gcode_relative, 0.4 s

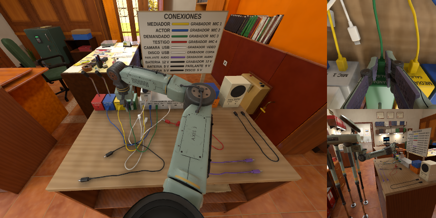R 778 203 49, 18 2 -98, -8 100 0, 14. Base. Head 0 41. Camera 240 0 506, 75 0 -66, 0 -100 0

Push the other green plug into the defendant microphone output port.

G91 G1 X-1.1 Y0.0 Z-0.1 A-0.1 B0.1 C-0.2 S28.2
